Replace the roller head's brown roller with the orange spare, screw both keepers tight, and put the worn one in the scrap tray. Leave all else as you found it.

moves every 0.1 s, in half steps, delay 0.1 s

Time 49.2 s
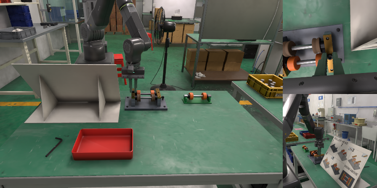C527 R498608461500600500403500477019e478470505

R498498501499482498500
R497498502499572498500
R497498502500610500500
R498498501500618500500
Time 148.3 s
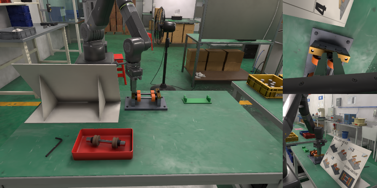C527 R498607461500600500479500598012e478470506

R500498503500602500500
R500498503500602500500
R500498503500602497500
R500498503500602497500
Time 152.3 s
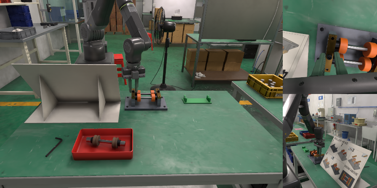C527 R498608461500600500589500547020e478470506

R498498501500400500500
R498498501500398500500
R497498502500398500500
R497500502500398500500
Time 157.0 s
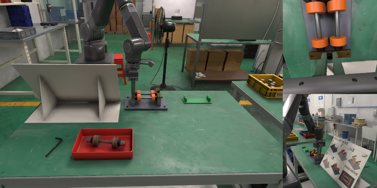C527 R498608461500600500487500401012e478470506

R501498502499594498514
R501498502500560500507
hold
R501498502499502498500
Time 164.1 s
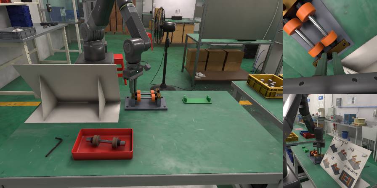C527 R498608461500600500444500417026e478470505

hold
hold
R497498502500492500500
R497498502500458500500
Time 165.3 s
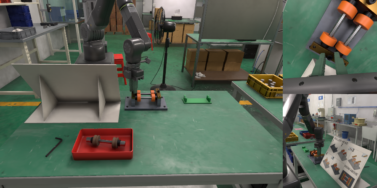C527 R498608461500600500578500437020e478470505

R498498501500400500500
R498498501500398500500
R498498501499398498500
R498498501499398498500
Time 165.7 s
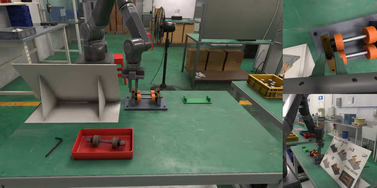C527 R498608461500600500600500509020e478470505

R497498502500398500500
R497498502498398501500
R498498501498400501500
R498498501500400500500
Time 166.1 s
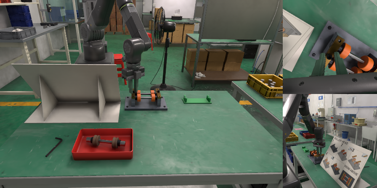C527 R498608461500600500565500576020e478470505

R498498501500398500500
R497498502500398500500
R497498502500398500500
R498498501500398500500
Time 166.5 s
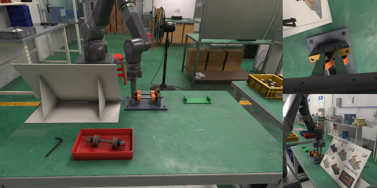C527 R498608461500600500493500600020e478470505

R498498501499400498500
R498498501499400498500
R498498501500398500500
R498498501498398501500
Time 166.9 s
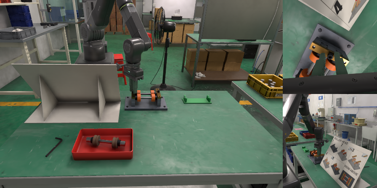C527 R498608461500600500425500566020e478470505

R498500501497406500500
R497498502500442500500
R497498502500480500500
hold
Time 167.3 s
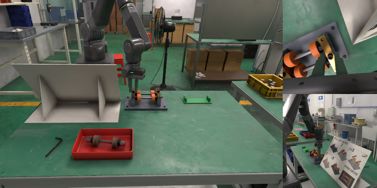C527 R498608461500600500404500527020e478470505

R498498501500500500480
hold
hold
hold
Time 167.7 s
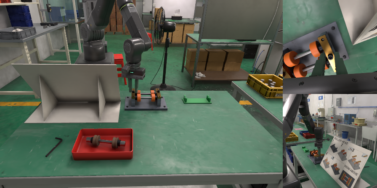C527 R498608461499600500404499527012e478470505

hold
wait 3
R501498502499542498500
R501498502499586498500
R501498502499602498500
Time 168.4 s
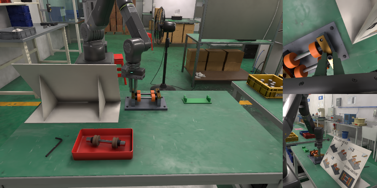C527 R498608461500600500412500547012e478470505

R501498502502602499500
R501498502500602497500
R501498502499604498500
R501498502500604500500
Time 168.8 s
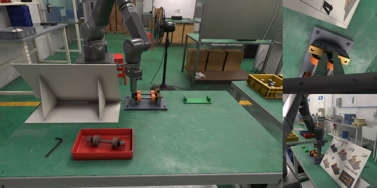C527 R498608461500600500460500592012e478470505

R501498502500602500500
R501498502499602498500
R501498502500604497500
R501498502500604497500
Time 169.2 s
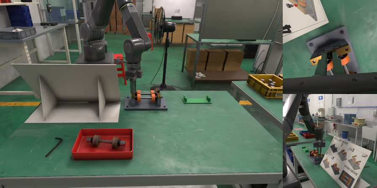C527 R498608461500600500545500589012e478470505

R501498502500602500500
R501498502500602500500
R501498502499604498500
R501498502499604498500
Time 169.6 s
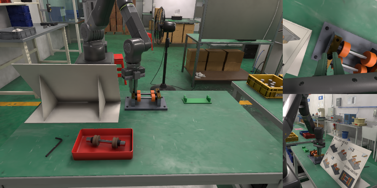C527 R498608461499600500594501533012e478470505

R501498502499602498500
R501498502500602497500
R501498502500602497500
R501498502499604498500
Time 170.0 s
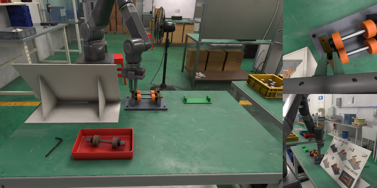C527 R498608461500600500591500458012e478470505

R501498502500604500500
R501498502500602500500
R501498502499602498500
R501498502499604498500
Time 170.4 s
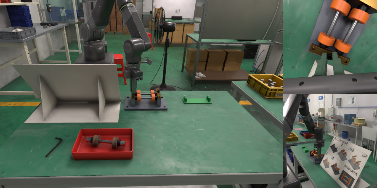C527 R498608461499600500535500406012e478470505

R500498500500604497500
R500498503499602498500
R501498502499596498500
R501498502500560500500
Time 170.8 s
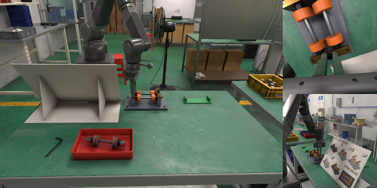C527 R498608461500600500460500408012e478470505

hold
hold
hold
R498498501500500500500
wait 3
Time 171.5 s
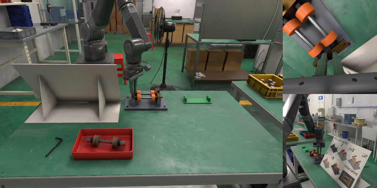C527 R498608461499600500445500417012e478470505

R498498501500500500514
R498498501500500500513
hold
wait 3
R500494503499500498500
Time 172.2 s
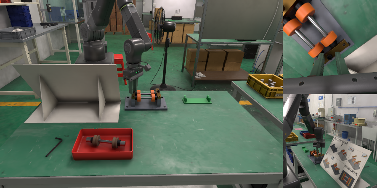C527 R498608461499600500445500417025e478471505

R500482503
R497472500499498498506
R494472489498492497500
R497468475495478496500
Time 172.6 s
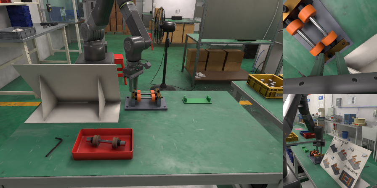C527 R498604460500600499446500416025e476468507

R502452459491458494500
R506438448487438492500
R509430441484422495500
R511428437479412498500
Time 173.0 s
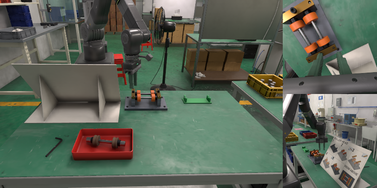C527 R499593450506600493480494402031e469463509

R509430438478408501500
R505438442479410505500
R500444443479410508500
R497452442478410511500
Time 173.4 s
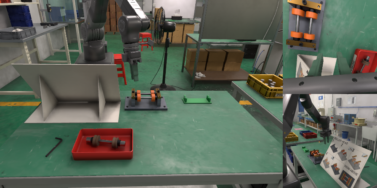C527 R501579437513598484547480414031e464460510

R493458443478410514500
R488464447479412515500
R481470447480412517500
R475478449481414521500
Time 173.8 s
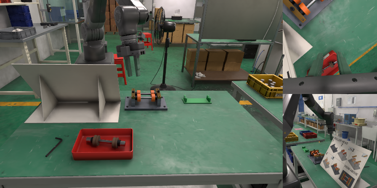C527 R500571424516596478591478466031e462461507

R469486448482414523500
R464494452485414523500
R456502453486416525500
R452512456488416524500
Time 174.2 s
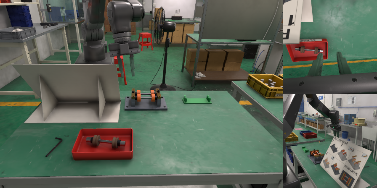C527 R493569413514596476595494532031e459464501

R448520459491416524500
R442528461492416526500
R437534465495416526500
R433540467499416526500
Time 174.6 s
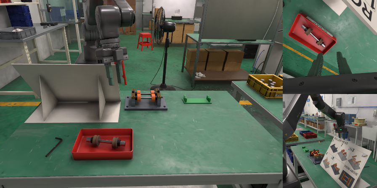C527 R481574403511597478556512582031e457469492

R429548471501416524500
R425554473501416522500
R423558477504416519500
R422564478506416518500
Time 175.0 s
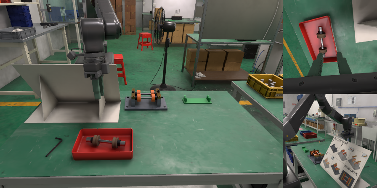C527 R466585396506599485493516599031e452478481

R420568479506416515500
R420572482507416512500
R418574486507416510500
R422572488507422510500
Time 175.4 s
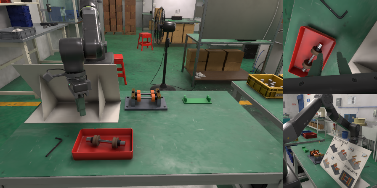C527 R448601391503600493434507575031e445490470

R433562490505434506500
R445552493505446504500
R455542496504456502500
R468530497504468502500
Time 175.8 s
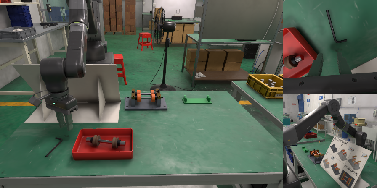C527 R434615389501600499407501537031e439500463

R484512499
R497502502500496500500
hold
hold
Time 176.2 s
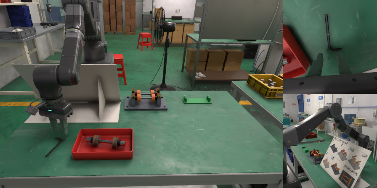C527 R431618389500600500404500526031e438502462

hold
hold
R501498502
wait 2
R498508494
R496518488
R494526482
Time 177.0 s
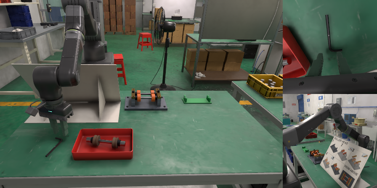C527 R431620387500600500404500527031e438505461

R493526480
R494524485
R497518490
R499512496
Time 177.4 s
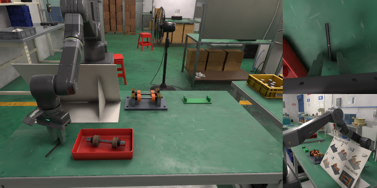C527 R430625383500600500404500527031e438512458

R500510500
hold
hold
R501498502498500501469
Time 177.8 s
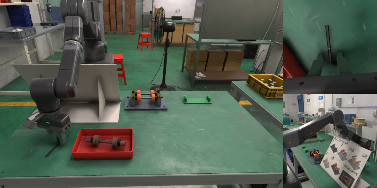C527 R430627383500600500404500527031e438513458

hold
hold
hold
hold
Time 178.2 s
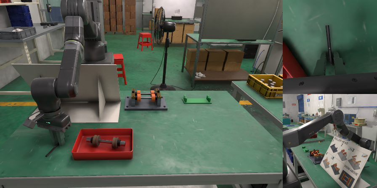C527 R430627383500600500404500527007e438513458

hold
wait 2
R500490503
R501480502
R508474501500502500500
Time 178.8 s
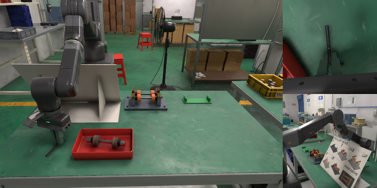C527 R430625383500600500404500527006e438511458

R518472504500506503500
R529466506499510506500
R541456505499514508500
R556442509497522512500
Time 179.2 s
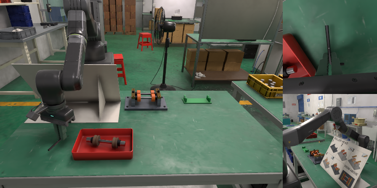C527 R436617383496600499406497534006e442506461

R566430516495530516500
R574420523491538519500
R575416527488542521500
R574416533484548522500
